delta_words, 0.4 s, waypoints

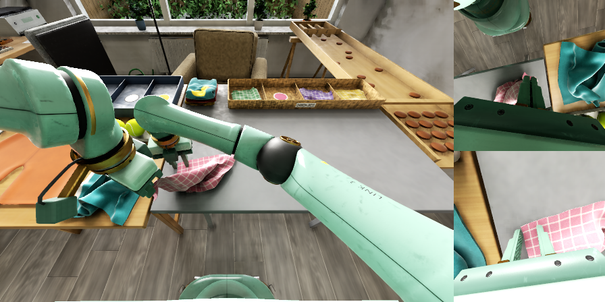R -154 423 280, 3 100 1, 98 -3 17, 28. L -169 303 133, 0 100 0, -90 0 44, 2. Base. Head 0 52. Camera 1206, 0 78 62, 100 0 0

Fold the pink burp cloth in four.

R right 4 down 2 away 1 tipright 1 close 11 L right 0 tipaway 0 open 1 B500500500 E500500
